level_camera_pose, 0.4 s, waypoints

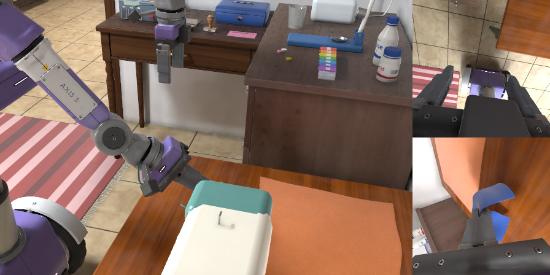R 10 552 739, 78 61 15, -60 79 -11, 3. L -74 424 1038, 0 100 0, -25 0 -97, 94. Camera 1390, 2 51 86, 100 -3 0
R503638435578561515440579489003 L481606510500600500475500403094

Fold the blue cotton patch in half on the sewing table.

R496642433584550521449586501000
